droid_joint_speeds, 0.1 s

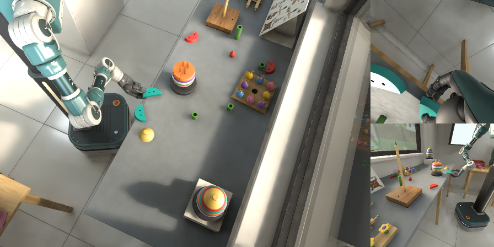R joints 19 34 -90 104 -27 -90 -65, 368 -133 808, 92 -40 -4, -4 2 -100, 32, tips 15 24 124, 24 70 125, 6 70 125, -10 40 66, -21 39 60. Torso joints 819. Base. Camera 471 -813 2061, 7 37 -93, 100 -8 4

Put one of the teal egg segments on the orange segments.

[0.00, 0.00, 0.00, 0.00, 0.00, 0.00, 0.00, 0.76, 0.000, 0.000, 0.000, 0.000, 0.000, 0.000, 0.000, 0.000, 0.000, 0.000, 0.000, 0.000, 0.000, 0.000, 0.000, 0.000, 0.000, 0.000, 0.00]
